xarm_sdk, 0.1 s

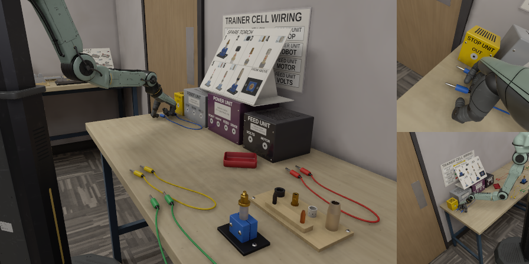R 643 -174 2, 13 24 -96, 78 -62 -5, 27, tips 22 24 129, 22 88 131, 8 53 90, -14 49 80. Base. Camera -764 -785 430, 91 27 -32, 28 -96 -1
arm.set_servo_cartesian([642.8, -173.9, 2.4, -177.0, -15.9, 50.6])
arm.set_gripper_position(201)
arm.move_thumb(22.0, 23.8, 129.2)
arm.move_index(22.2, 87.6, 130.6)
arm.move_middle(8.3, 52.8, 89.9)
arm.move_ring(-13.6, 48.5, 79.9)
base.move(0.0, 0.0, 0.0)

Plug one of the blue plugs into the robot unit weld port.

arm.set_servo_cartesian([646.0, -177.0, -1.0, -177.4, -15.7, 51.5])
arm.set_gripper_position(170)
arm.move_thumb(22.2, 25.3, 129.2)
arm.move_index(22.2, 82.6, 130.6)
arm.move_middle(8.3, 52.8, 89.1)
arm.move_ring(-13.8, 48.5, 79.9)
base.move(0.1, 0.0, 0.0)
